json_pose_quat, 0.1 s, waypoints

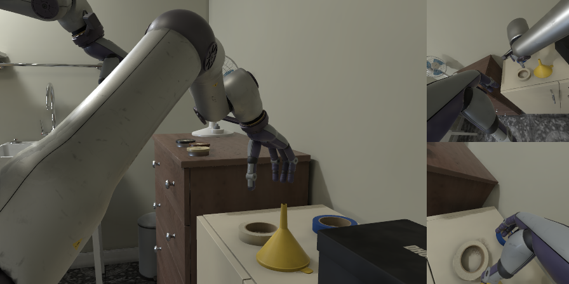R 708 -137 150, 1 0 -100, 98 -21 1, 89, tips 17 -2 137, 27 103 138, 6 105 138, -17 106 134. L 457 79 328, 0 0 -100, -98 21 0, 106, tips 17 12 136, 28 -115 137, 5 -116 138, -18 -116 134. Camera -104 -544 360, 81 57 -13, 57 -82 0
{"right": {"position": [0.708, -0.137, 0.150], "rotation": [0.005, 0.776, 0.630, 0.006], "gripper": 0.089, "thumb": [0.017, -0.002, 0.137], "index": [0.027, 0.103, 0.138], "middle": [0.006, 0.105, 0.138], "ring": [-0.017, 0.106, 0.134]}, "left": {"position": [0.457, 0.079, 0.328], "rotation": [0.000, 0.630, -0.777, 0.000], "gripper": 0.106, "thumb": [0.017, 0.012, 0.136], "index": [0.028, -0.115, 0.137], "middle": [0.005, -0.116, 0.138], "ring": [-0.018, -0.116, 0.134]}}

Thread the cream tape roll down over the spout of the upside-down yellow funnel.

{"right": {"position": [0.709, -0.134, 0.139], "rotation": [0.006, 0.773, 0.634, 0.002], "gripper": 0.106, "thumb": [0.017, -0.013, 0.135], "index": [0.028, 0.115, 0.136], "middle": [0.005, 0.116, 0.137], "ring": [-0.018, 0.116, 0.133]}}
